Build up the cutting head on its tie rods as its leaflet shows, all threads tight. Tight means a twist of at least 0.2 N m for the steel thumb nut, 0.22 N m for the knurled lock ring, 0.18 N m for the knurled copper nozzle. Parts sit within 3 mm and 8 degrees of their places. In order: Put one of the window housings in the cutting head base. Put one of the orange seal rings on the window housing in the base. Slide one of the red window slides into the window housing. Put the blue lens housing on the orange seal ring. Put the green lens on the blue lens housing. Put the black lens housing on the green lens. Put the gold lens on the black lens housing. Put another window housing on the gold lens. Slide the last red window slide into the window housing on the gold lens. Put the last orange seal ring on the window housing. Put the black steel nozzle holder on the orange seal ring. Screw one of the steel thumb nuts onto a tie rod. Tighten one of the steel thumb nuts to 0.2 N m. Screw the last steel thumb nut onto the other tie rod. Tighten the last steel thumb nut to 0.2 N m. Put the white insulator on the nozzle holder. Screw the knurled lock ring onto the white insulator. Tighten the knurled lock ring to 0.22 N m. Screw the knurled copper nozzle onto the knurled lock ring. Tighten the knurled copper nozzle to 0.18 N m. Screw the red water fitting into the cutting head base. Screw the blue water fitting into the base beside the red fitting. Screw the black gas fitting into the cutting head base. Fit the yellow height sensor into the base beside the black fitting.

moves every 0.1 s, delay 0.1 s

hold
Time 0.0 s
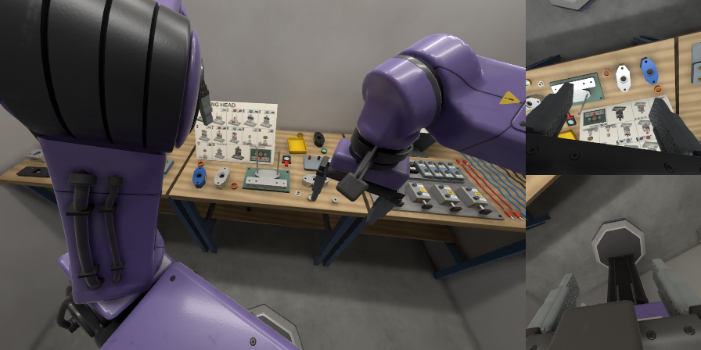C547 R539572297500600500587500451094e600528240 L453562362500600500413500549094e477509282

Le495498499
Le488494497
Le482492495
hold
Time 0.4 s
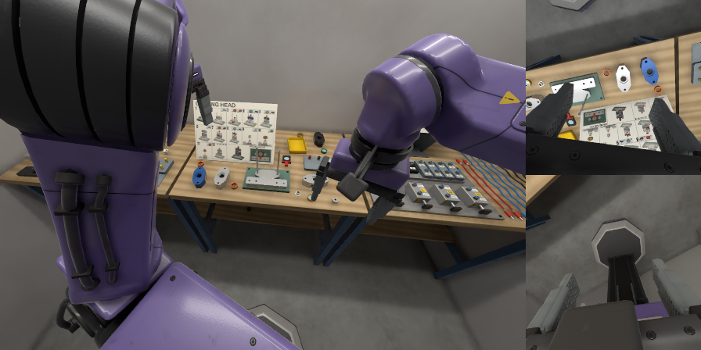C547 R539573297500600500587500451094e600528240 L453562362500600500413500549094e474507281

hold
hold
hold
B500500501
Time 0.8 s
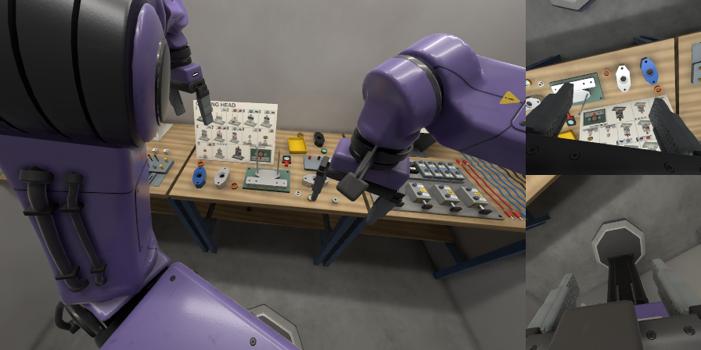C547 R539572297500600500587500451094e600528240 L453562362500600500413500549094e472507281

B502500507
B506500518
B510500531
R499500502 L499501502 B514501542
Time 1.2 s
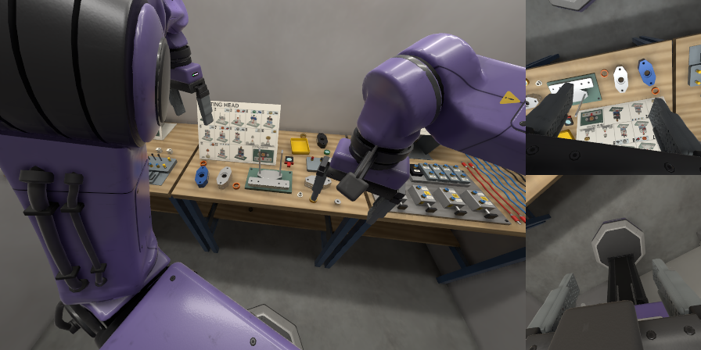C547 R539572297500600500587500451094e600528241 L453561362500600500413500549094e472507281

L498501502 B518501553
B521501562
R499500501 B523501569
B525502576
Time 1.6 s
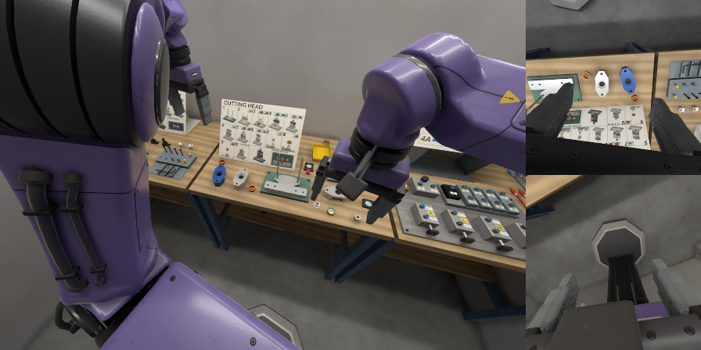C547 R539572297500600500587500451094e600528240 L452562362500600500413500549094e472507280

L499500499 B527502582
B528502585
B529502585
R499500500 L499500500 B529502586
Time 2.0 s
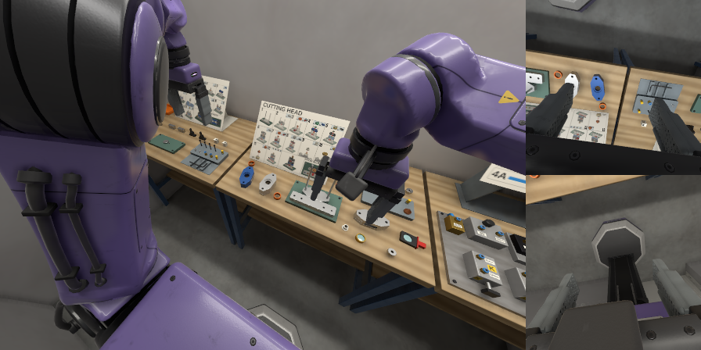C547 R539572297500600500587500451094e600528240 L452562362500600500413500549094e472507280

R499500500 B528502584
B526502580
B525502574
B522502567
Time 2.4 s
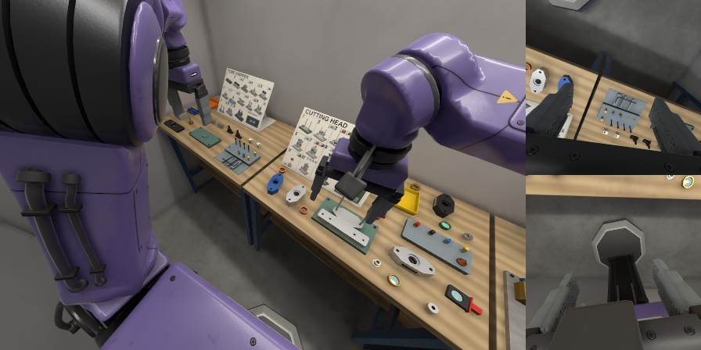C547 R538572297500600500587500451094e600528240 L452562362500600500413500549094e472507280

B520501559
B516501549
R501499498 L501499499 B513501538
B509501527
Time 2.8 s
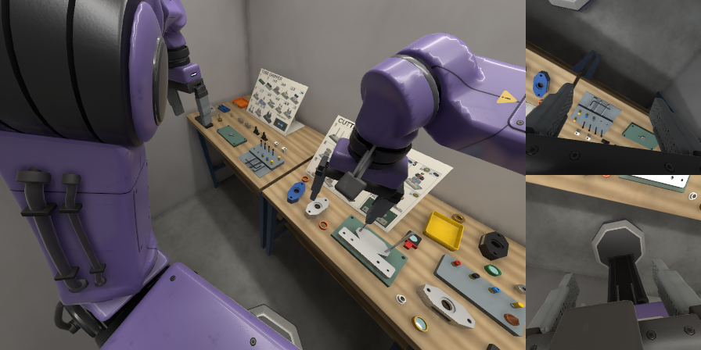C547 R538572297500600500587500451094e600528240 L452562362500600500413500549094e472507280

L501499499 B505501515
R501500498 L502499499 B504501502
B509500486
B519500468
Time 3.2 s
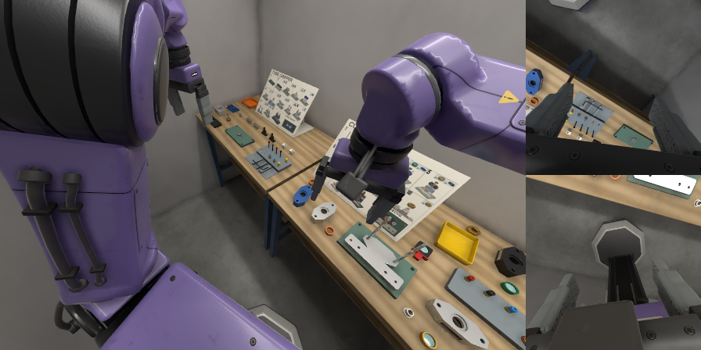C547 R539572297500600500587500451094e601528241 L453562362500600500413500549094e473507281

L504501502 B530499451
R505502504 L506502505 B538498437
L506502505 B544497427
R504501501 L505500502 B547497423
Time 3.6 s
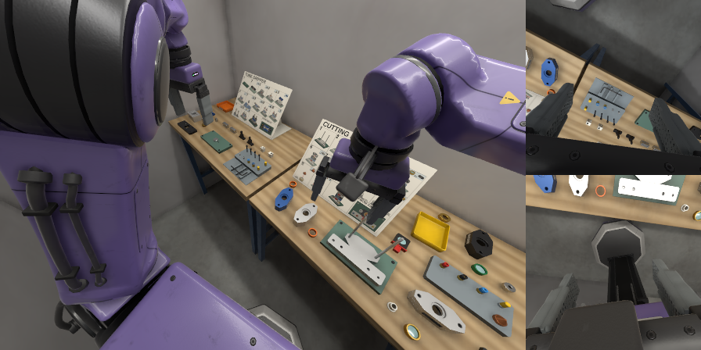C547 R539573296500600500587500451094e601528240 L453562362500600500413500549094e473507280

B548497423
B546497425
R500499498 B541497433
B534498445
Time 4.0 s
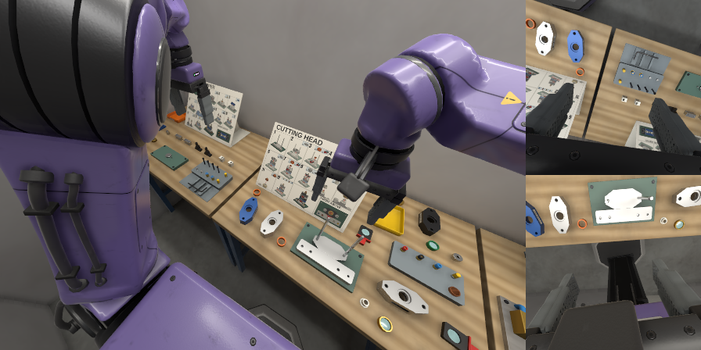C547 R539573296500600500587500451094e600528240 L453562362500600500413500549094e472507280

B524499460
L496499497 B514499477
R496498497
R495498497 L494499496
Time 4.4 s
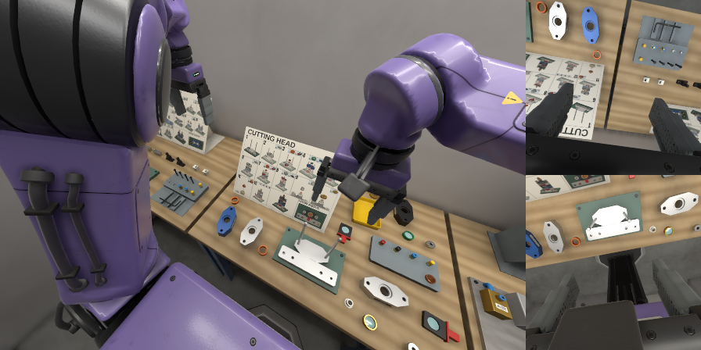C547 R539573296499600500587500451094e600528240 L453562362499600500413500549094e472507280

hold
hold
hold
hold
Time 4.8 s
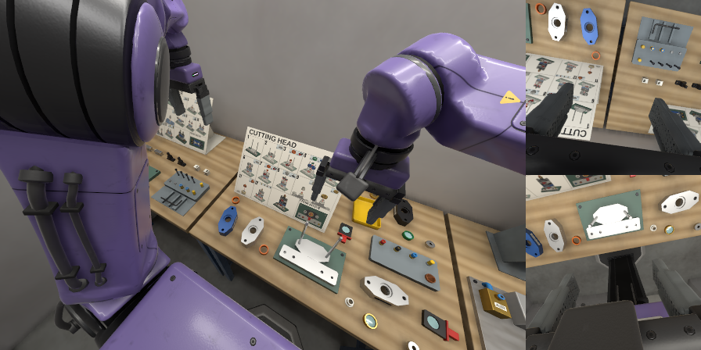C547 R539572297500600500587500451094e600528240 L453562362500600500413500549094e472507280

L501499499
hold
hold
hold
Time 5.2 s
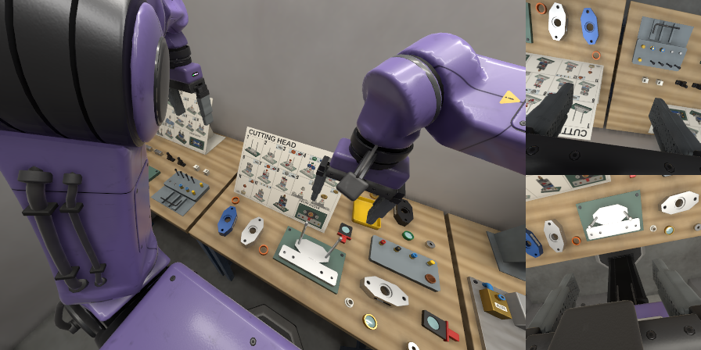C547 R539572297500600500587500451094e600528241 L453562362500600500413500549094e472507281

hold
hold
R501500501501500500500
R503501504503501499500
